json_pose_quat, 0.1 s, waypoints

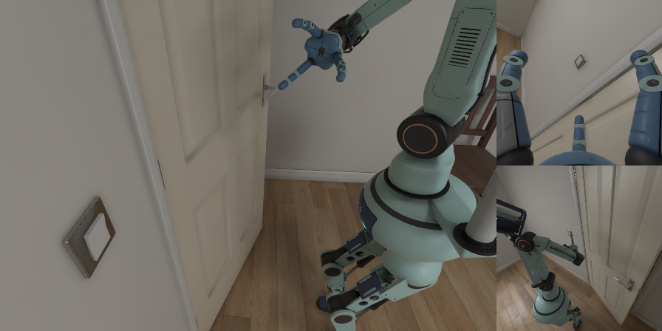R 314 22 1290, 49 87 -7, 86 -47 18, 142, tips 0 -82 147, 71 41 147, -71 41 147. Camera 399 644 1471, 5 -80 -60, -100 -7 0
{"arm": {"position": [0.314, 0.022, 1.290], "rotation": [0.288, -0.595, -0.425, -0.618], "gripper": 0.142, "thumb": [0.000, -0.082, 0.147], "index": [0.071, 0.041, 0.147], "middle": [-0.071, 0.041, 0.147]}}

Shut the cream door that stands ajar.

{"arm": {"position": [0.314, 0.014, 1.286], "gripper": 0.133, "thumb": [0.000, -0.070, 0.147], "index": [0.061, 0.035, 0.147], "middle": [-0.061, 0.035, 0.147]}}
